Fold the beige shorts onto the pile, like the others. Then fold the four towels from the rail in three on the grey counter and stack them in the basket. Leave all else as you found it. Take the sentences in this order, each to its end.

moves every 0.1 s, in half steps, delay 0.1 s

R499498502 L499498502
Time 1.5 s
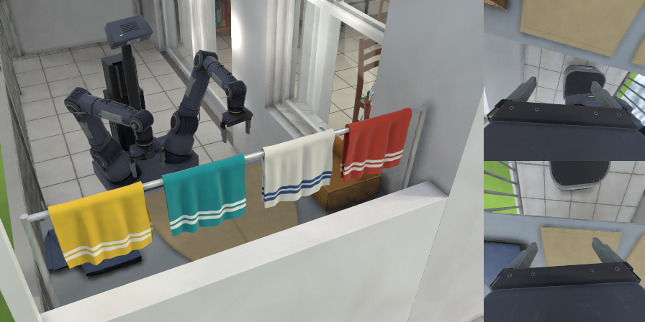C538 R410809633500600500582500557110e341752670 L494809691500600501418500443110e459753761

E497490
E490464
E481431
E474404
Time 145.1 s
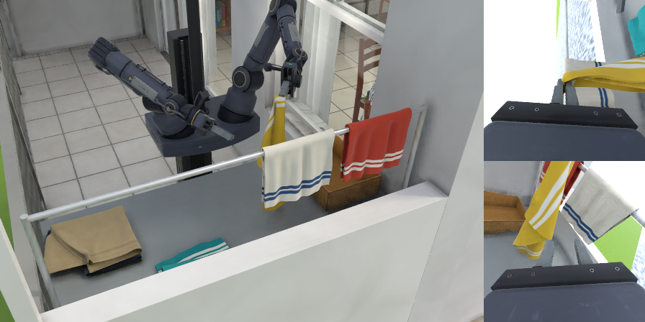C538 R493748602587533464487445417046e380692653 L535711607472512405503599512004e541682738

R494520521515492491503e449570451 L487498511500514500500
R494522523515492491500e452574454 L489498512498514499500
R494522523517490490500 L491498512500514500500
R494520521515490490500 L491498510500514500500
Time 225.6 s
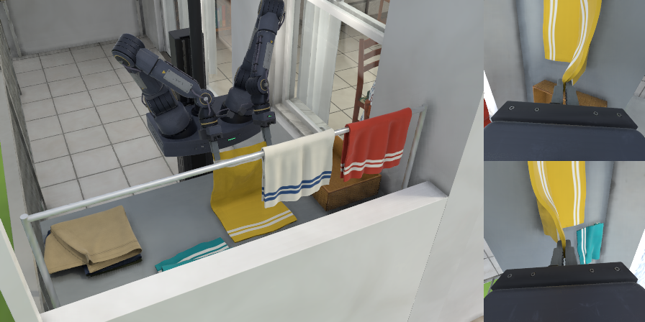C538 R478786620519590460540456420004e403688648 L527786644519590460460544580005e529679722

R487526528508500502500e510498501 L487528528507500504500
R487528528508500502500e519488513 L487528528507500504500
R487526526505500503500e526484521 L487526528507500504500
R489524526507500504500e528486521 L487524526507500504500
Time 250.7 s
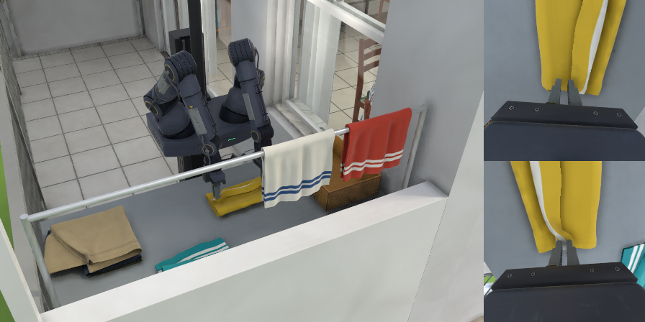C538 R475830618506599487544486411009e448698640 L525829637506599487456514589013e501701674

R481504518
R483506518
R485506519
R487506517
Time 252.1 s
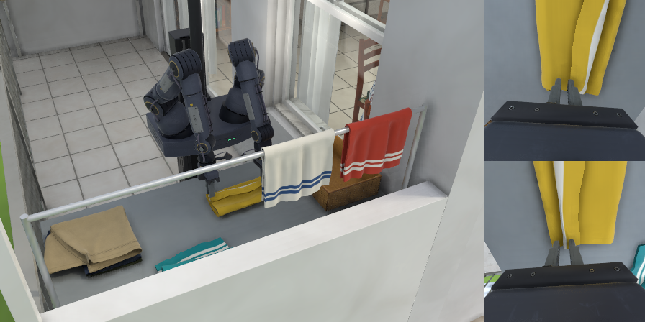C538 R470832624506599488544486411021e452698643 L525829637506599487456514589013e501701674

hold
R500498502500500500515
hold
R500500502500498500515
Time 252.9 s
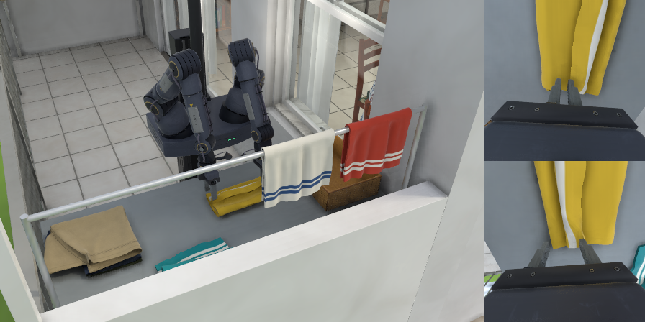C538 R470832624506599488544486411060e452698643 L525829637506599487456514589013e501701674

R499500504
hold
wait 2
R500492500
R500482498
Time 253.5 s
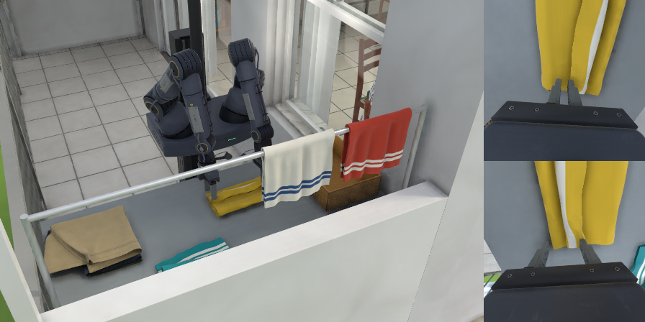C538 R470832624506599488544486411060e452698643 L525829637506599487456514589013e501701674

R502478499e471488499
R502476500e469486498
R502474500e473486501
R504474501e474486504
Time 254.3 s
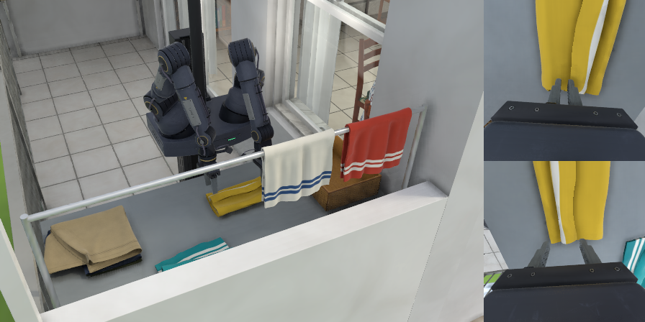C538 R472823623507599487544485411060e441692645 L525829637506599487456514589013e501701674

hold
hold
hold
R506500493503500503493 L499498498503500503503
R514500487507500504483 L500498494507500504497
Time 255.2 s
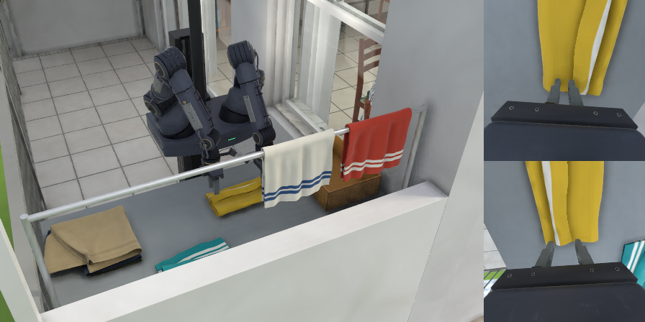C538 R475824619503600494544493410032e439697637 L525830635503600494456507589006e500704671

R517506482509500506500 L500500492509500504500
R517506484509500506489 L500498492507500504495
R517508488507500504500 L501500494507500504500
R515508491508500502492 L500500498507500504500
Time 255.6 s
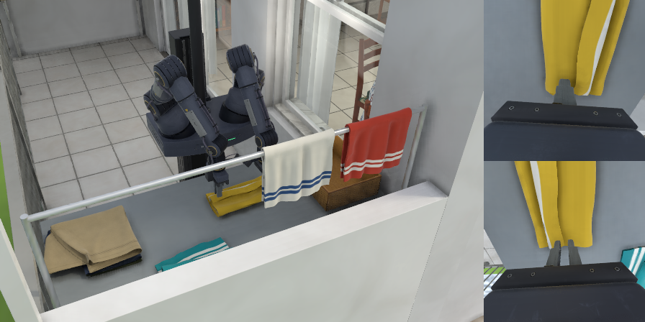C538 R479825615499600501544501410009e440702632 L525830633500600500456499590000e500706669

R512510493508500502500 L500500500507500504500
R509512496505500503500 L498502501505500503500
R509516498503500503500 L499506504505500503500
R508518500503500503500 L500510502505500503500
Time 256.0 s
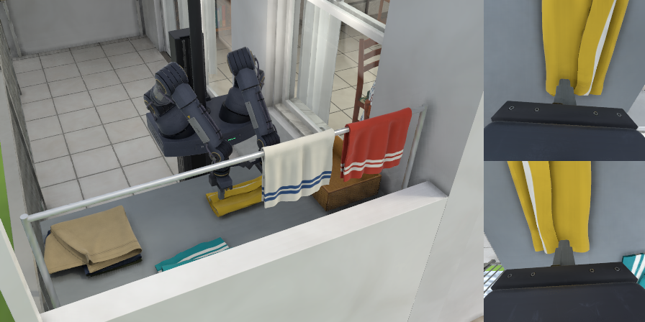C538 R482828613497600506544506411000e442706629 L525830633497600506456494589000e501708668

R504522499504500501500 L500514502
R504524501504500501500 L499516504504500501500
R504522501 L499516504
R503520503502500500500 L500514502502500500500
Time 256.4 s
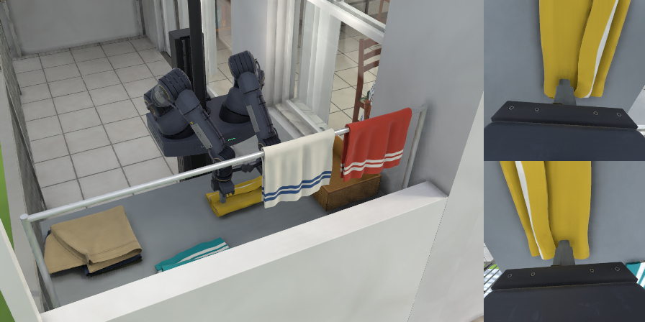C538 R483833613495600509544510411000e445711627 L525834633496599509456490589000e502711665

R501512502
hold
hold
R497498505 L496500507
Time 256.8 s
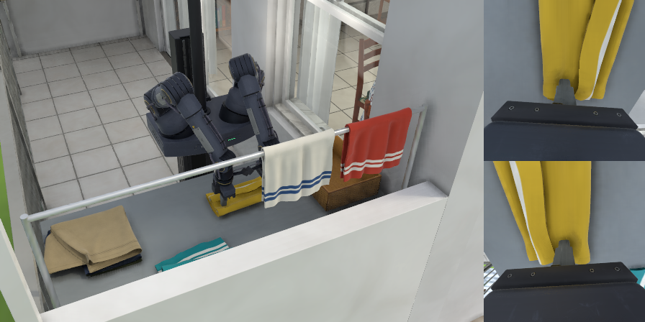C538 R483835613495599509544510411000e446712626 L525835633495599510456489589000e502712665

R496498509 L495500511
R495498513 L495500513
R494498515 L495498513
R494498515e494500499 L494498515
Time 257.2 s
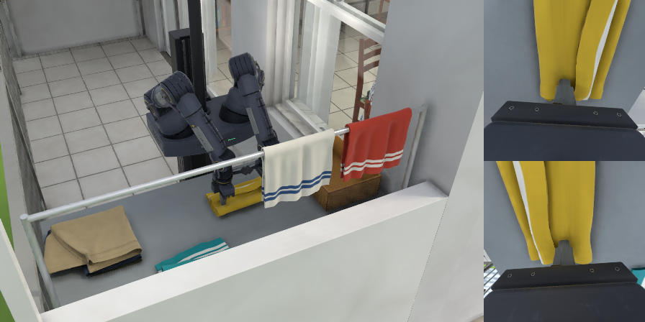C538 R483835615495599509544510411000e445711627 L524835635495599510456489589000e502711665

R492498515 L492500515
R492498515 L492500515
R492498515 L492498516e493498502
R494498517 L494498517e493496502
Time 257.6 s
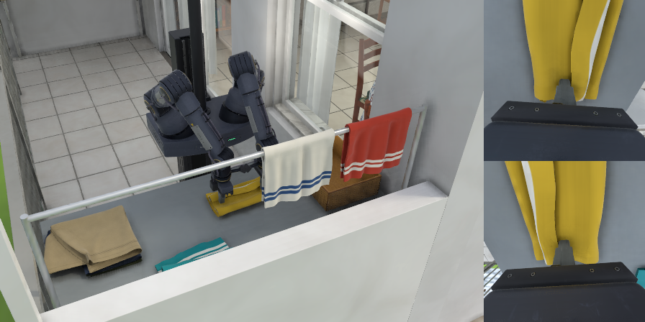C538 R481835617495599509544510411000e444710627 L522835638495599510456489589000e501710666

R493498519 L493500519e495496503
R491498518 L491500518
R491498518 L491498518
R491498518 L491498518
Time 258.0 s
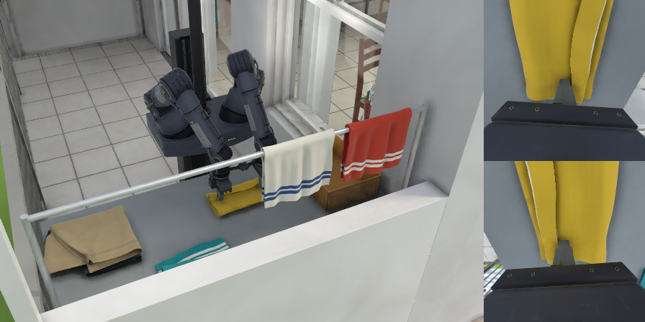C538 R480835620495599509544510411000e445709628 L521835641495599509456489589000e500709667

R491500518 L491498518
R491498518 L491498520
R491498520 L491498518498500500500
R491498520 L491500520
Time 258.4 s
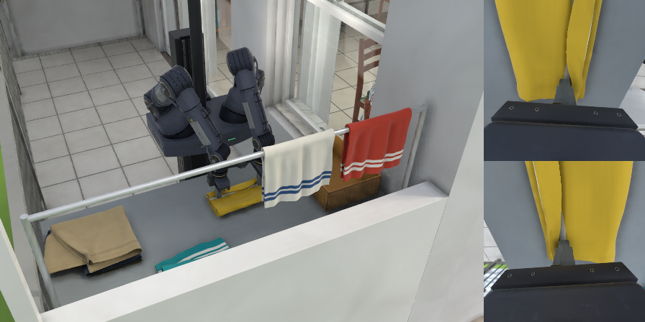C538 R478835624495599509544510411000e445707629 L519835645495599509456489589000e500707669

R491498520498500500500 L491498520
R493498519 L491498518
R491498520 L491498518498500500500
R491498518498500500500 L491498520
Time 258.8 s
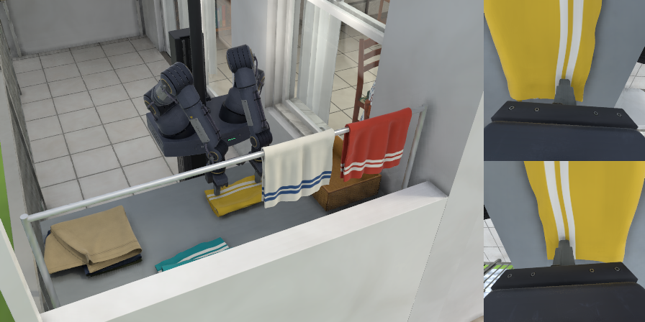C538 R476835629496600508544509411000e446705632 L517835649496600509456490589000e499705670

R491498518 L491498520498500500500
R491498520498500500500 L491498518
R491498520498500500500 L491498520498500500500
R491498518498500500500 L491498518
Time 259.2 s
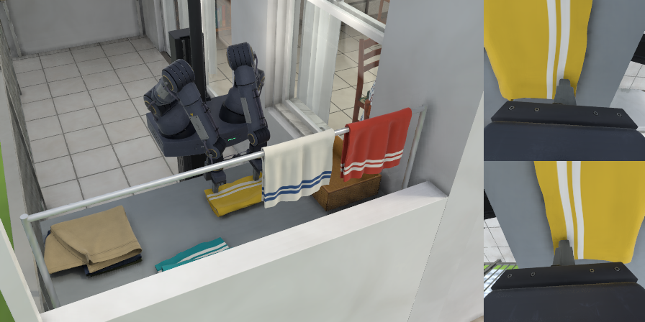C538 R474835632496600507544508411000e447703635 L515835653496600507456492589000e500703672

R491498518498500500500 L491498518499500498500
R492498516496500499500 L492500516497500497500
R494498515 L494498517
R494496515499500498500 L496496516496500499500e496494507
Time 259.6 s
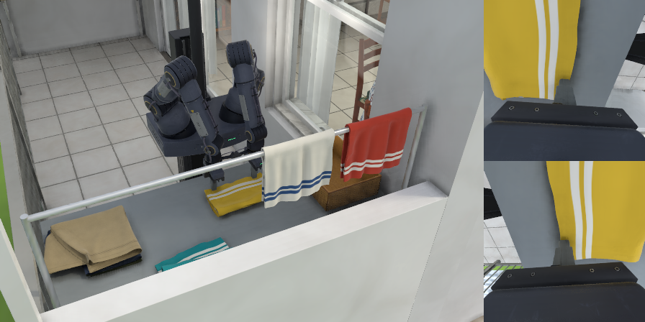C538 R472834636497600505544506410000e449702638 L513835656497600505456494589000e499702673

R493494513497500497500 L495494513e494494509
R493492513 L495492511496500499500
R495490511496500499500 L497490512
R494490509496500499500 L497488512497500497500
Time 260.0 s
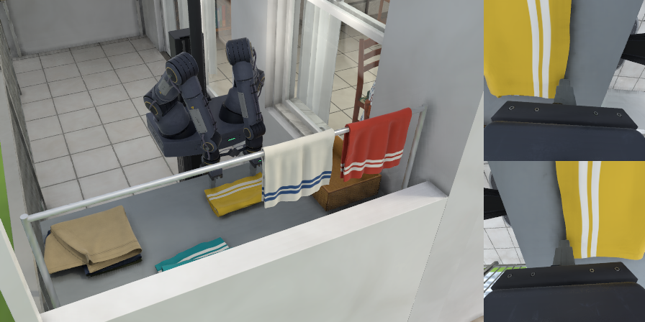C538 R471833638498600503544504410000e450699641 L512834659498600502456497590000e499700676

R494488509496500499500 L497488512
R494488509 L498488510496500499500
R496488507497500497500 L500490508
hold
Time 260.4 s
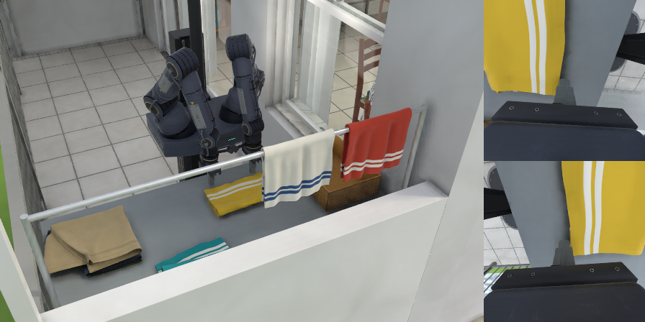C538 R470831640499600501544501410000e449696644 L512831661499600500456499590000e499697678

hold
L500498502
hold
hold
hold
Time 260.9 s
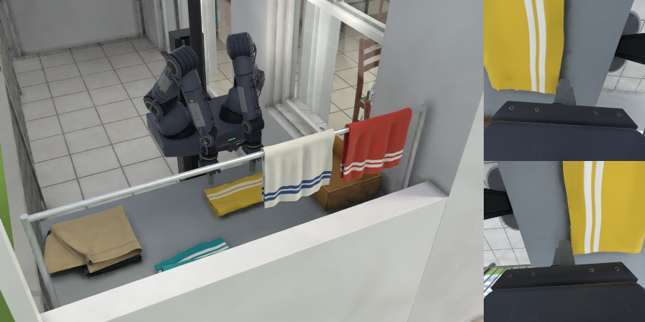C538 R469830640500600500544500410000e449696644 L512831661499600500456499590000e499697679

R501496494498500500514 L503496497499500498514
R503492488496500499526 L506492491497500497526
R504490484496500499500 L509490490495500497500
R504490483494500499540 L511490488495500497540
R505494481495500497540 L512492486495500497540
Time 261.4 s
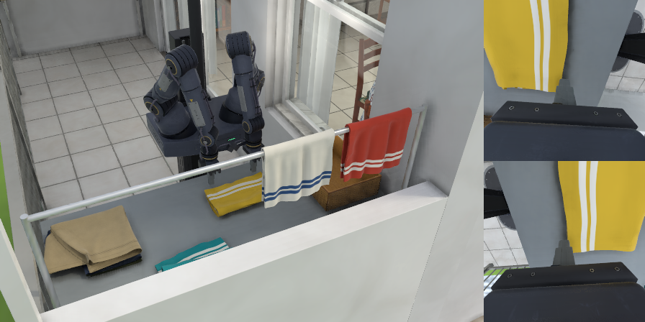C538 R470829637501600498544498410002e448695645 L513829659501600498456502590000e498696680

R505494481497500497540 L512494485495500497540
R505496481496500499530 L510496484495500497537
R509498482496500499500 L510498486
R508502484496500499500 L509500488498500500500
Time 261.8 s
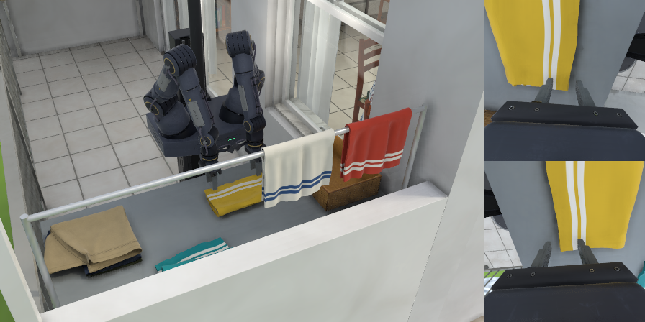C538 R471828632502600494544494411061e448695645 L516828655504600494456507589059e498696680

R508504485 L508504485498500500500
R508508485 L506508485
R505512487498500500500 L505512487498500500500
R505514489 L507514489
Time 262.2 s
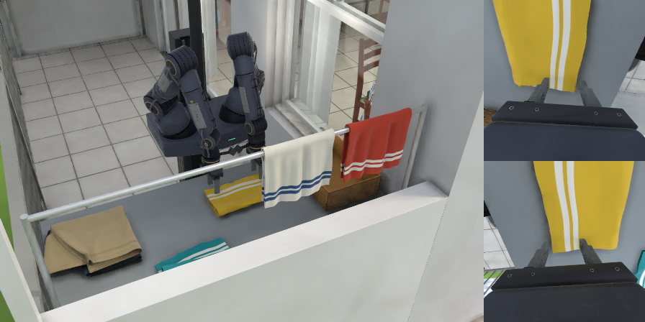C538 R473829629503600493544493411061e449697644 L517829652504600493456508589060e499697678

R507514489499500498500 L506516491498500500500
R504516491e506516483 L504516493
R504514493e506516485 L503514495
R503508497e504510491 L503508497
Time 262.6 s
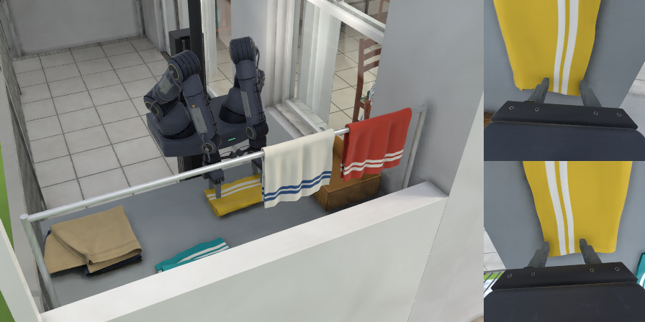C538 R474833626504600493544492411061e451700641 L519833650504600492456509589060e502700675

hold
hold
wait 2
R500500500 L500500502
R500502500 L500502502
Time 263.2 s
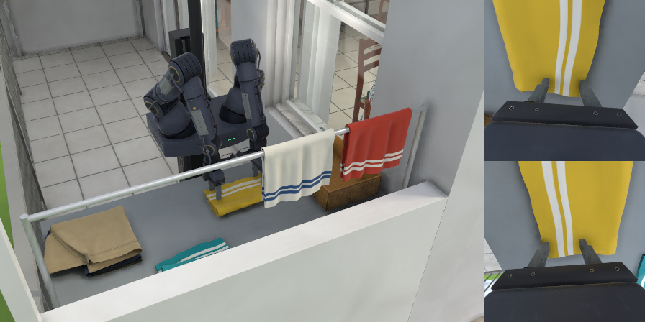C538 R475834626504600492544492411061e452701640 L519834649504600492456509589060e503701674

R500504502
R500504502 L500502500
R500502502 L500502500
R500502502 L500504502
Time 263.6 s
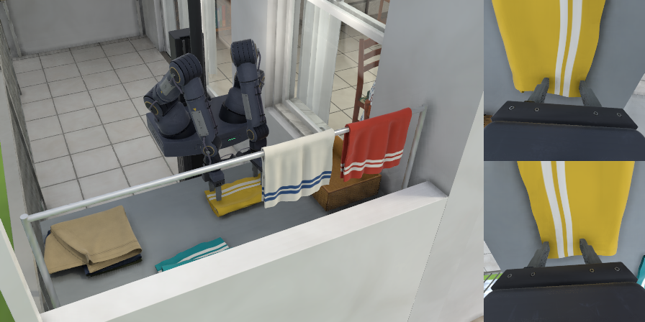C538 R475835626504600492544492411061e452701640 L519835649504600492456509589060e503701673

R500504502 L500504502
R500504500
R500504500 L500502502
R500504502 L500502502
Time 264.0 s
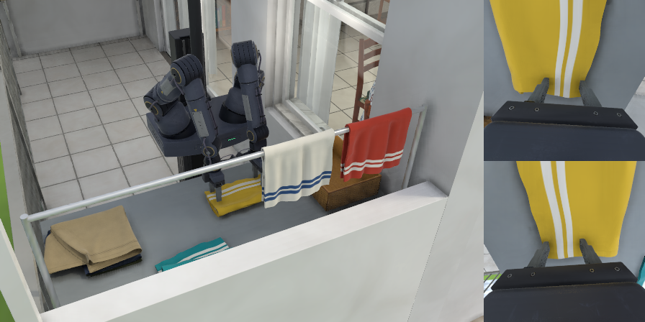C538 R475836625504600492544492411061e453702640 L519836649504600492456509589060e503702673

hold
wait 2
L500500502
R500502502 L500502500
hold
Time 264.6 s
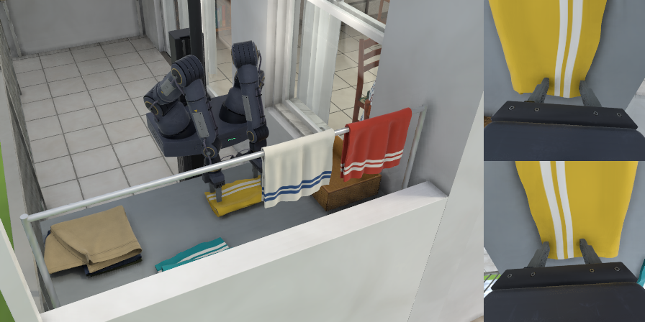C538 R475837626504600492544492411061e454703640 L519836649504600492456509589060e504703672

L500502502
R500502502 L500502502
L500502502
L500502502
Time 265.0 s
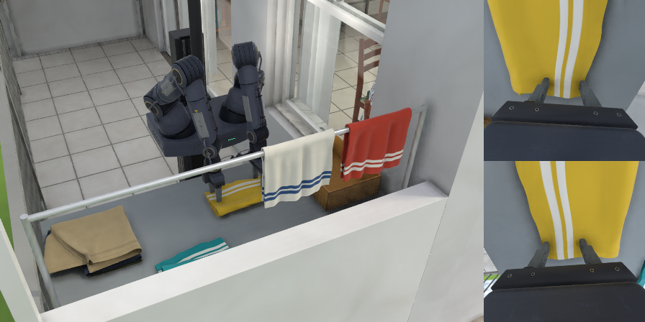C538 R475837626504600492544491411061e454703640 L519837649504600492456509589060e504703672

R500502502 L500502502
hold
L500502502
R500502502500500500492 L500502502500500500492
hold
R500504500 L500502502
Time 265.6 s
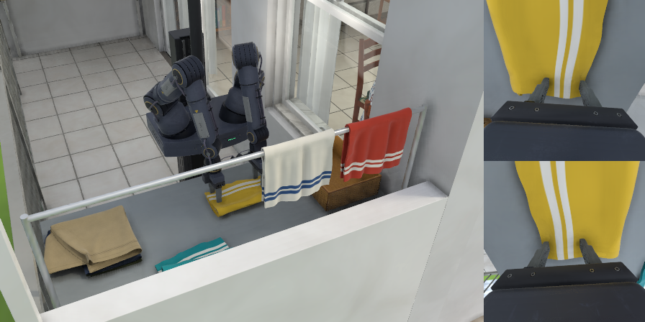C538 R475837626504600492544491411060e455703639 L519837649504600492456509589060e504703671

hold
R500502502
L500502500
R500502502500500500492 L500502500498500500492
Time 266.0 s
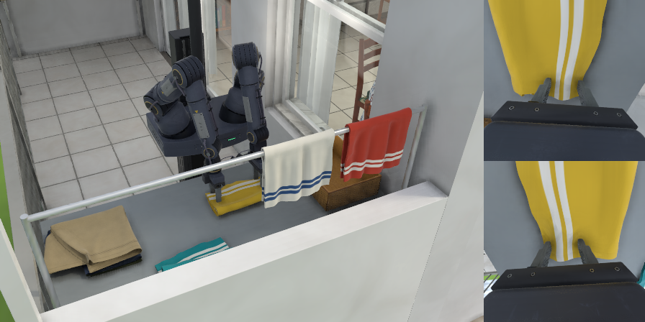C538 R475837626504600492544491411053e455703639 L519837649504600492456509589052e504703671

L500502502
R498504501
L500504502
R500502502500500500492 L500502502502500500493
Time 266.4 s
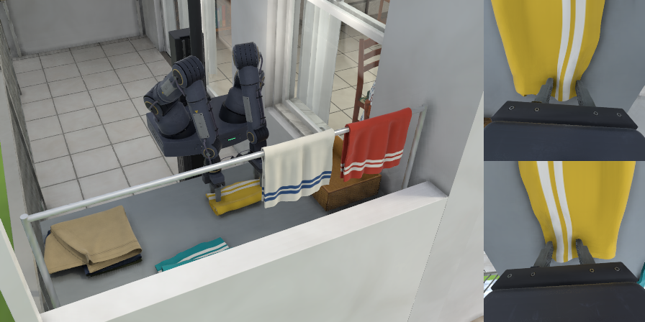C538 R475837626504600492544491411045e455703639 L519837649504600491456510589045e505703671

L500502502
R498504501
hold
R500502502500500502492 L500502502500500500491
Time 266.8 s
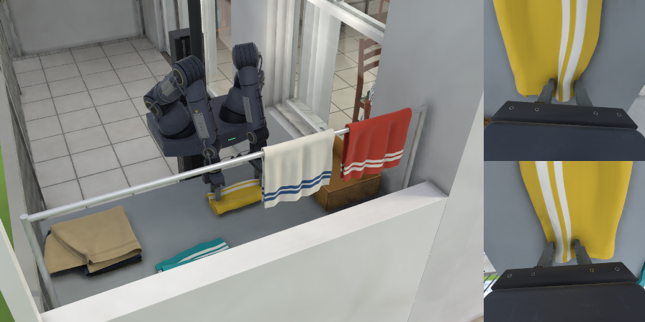C538 R475837625504600492544491411038e455703639 L519837649504600492456509589038e504703671

hold
R499504504 L499504504
hold
R500504502502500500490 L500502502500500500492
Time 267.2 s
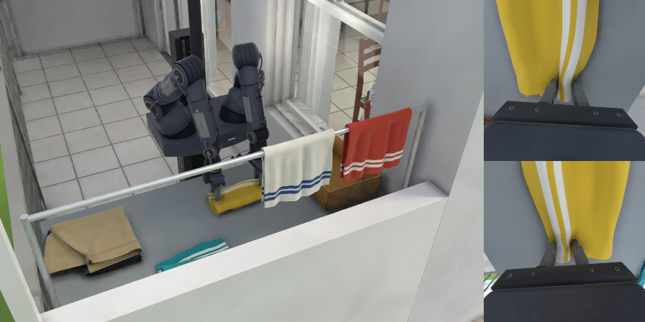C538 R475837625503600492544491411031e456703640 L519837649504600492456509589031e505703671

R500504502502500500490
R497504503
hold
R497502503500500500490 L499504504500500498490
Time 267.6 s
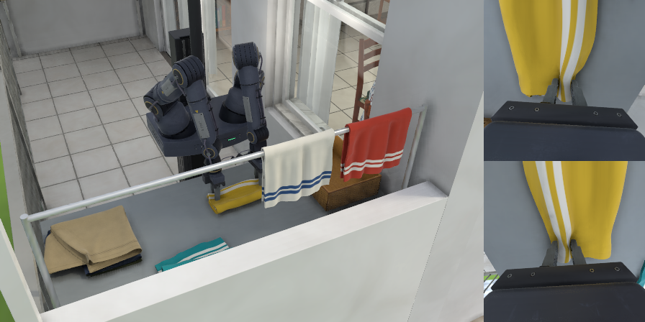C538 R475837625504600492544491411025e455703640 L519837649504600492456509589025e505703671

hold
R500504502
L501504502
R500504502502500500490 L501502502502500500491
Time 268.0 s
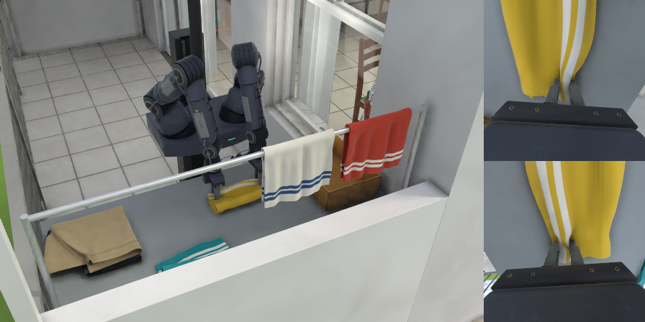C538 R475837625504600492544491411020e455703640 L519837649505600492456510589019e504703671

hold
hold
L501504504
R499504504500500500491 L501504504500498500492
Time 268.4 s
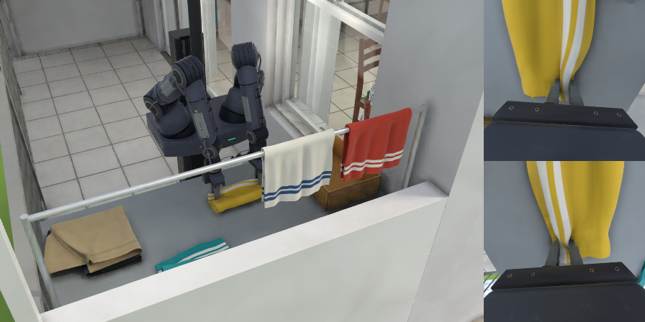C538 R475837625504600492544492411017e454703639 L519837649505600492456509589017e503703672

hold
R497504503500500500493 L501504504500500500492
R498504501500500500493 L501504504500500500492
R498504501500500500493 L501504504500500500493
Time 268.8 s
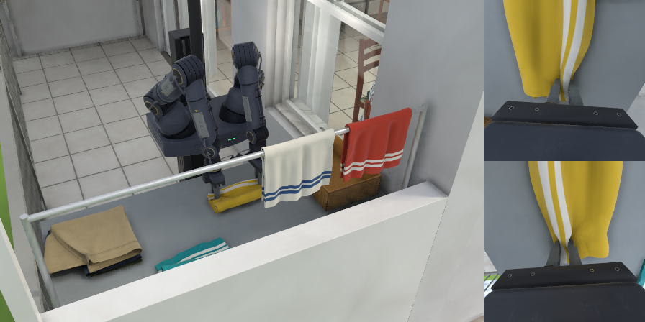C538 R475837625504600492544491411014e454703640 L519837649504600491456510589015e504703672

hold
hold
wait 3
R498492500 L504492501
R501480496 L507480498
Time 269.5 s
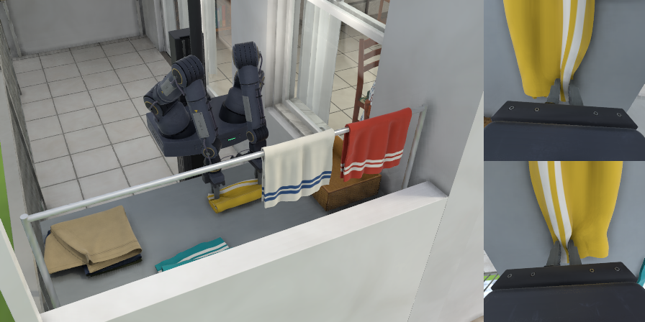C538 R475837625504600492545491411013e454702640 L519837649504600491456510589015e504702672

R502472492500502502500 L508470494502498499500
R502466492 L508466492
R502462490 L509464490502500500500
R503460486 L511462488
